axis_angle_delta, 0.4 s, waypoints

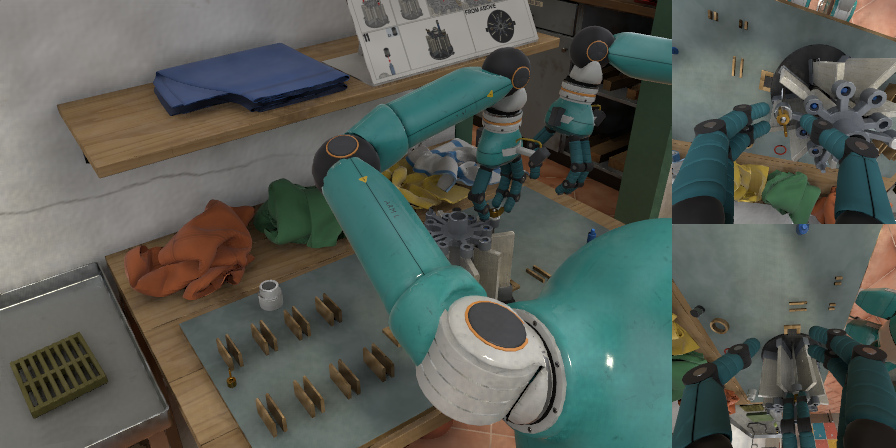R 428 -252 193, 0 26 -97, -100 0 0, 53, tips 0 -36 145, 12 35 146, -12 35 146. L 408 -97 198, 0 1 -100, -20 98 1, 33, tips 0 26 144, 12 -24 147, -12 -23 146. Base. Camera -257 574 753, 74 -41 -53, -51 -86 -6

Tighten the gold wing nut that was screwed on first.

right position: 0.0 0.0 0.0; gripper: 5.4; thumb: 0.0 0.0 0.0; index: 0.0 0.1 0.0; middle: 0.0 0.1 0.0
left position: 0.0 0.0 -0.1; rotation: -0.07 -0.08 0.99 3.9; gripper: 4.0; thumb: 0.0 0.3 0.1; index: 0.0 -0.4 0.0; middle: 0.0 -0.6 0.0
base: 0.0 0.0 0.0
